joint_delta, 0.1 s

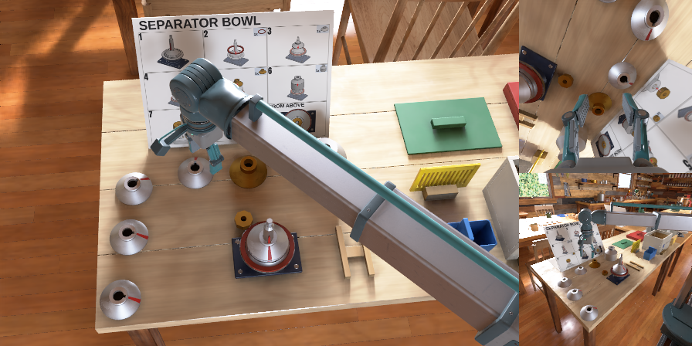R joints 47 90 208 236 0 -91 99, 667 -657 932, -1 0 -100, 56 -83 -1, 56. Torso joints 664. Camera 652 -24 1942, -8 -50 -86, -99 11 2

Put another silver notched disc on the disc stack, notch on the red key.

R505473521521500531498500
